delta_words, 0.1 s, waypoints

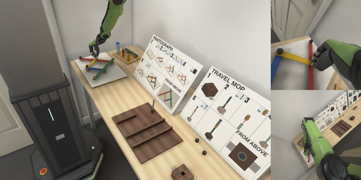R -286 682 1215, 0 100 0, -84 0 55, 6, tips 15 33 124, 23 54 125, 6 56 125, -10 43 56. Base. Camera 755, 0 64 77, 100 0 0

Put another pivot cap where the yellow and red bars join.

R down 12 close 6t503518493i497488495m500493497r500500500 B500500500
